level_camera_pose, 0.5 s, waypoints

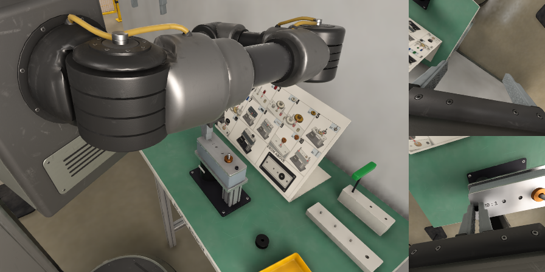R 5 560 614, 0 100 1, 52 1 -86, 9. L -178 298 928, 0 100 0, -83 0 55, 110. Base. Camera 1554, 0 68 73, 100 0 0
R501640403500600501552501414009 L455575482500600500417500555110 B500500500

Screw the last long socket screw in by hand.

R501640403500600501552501415017 L456575482
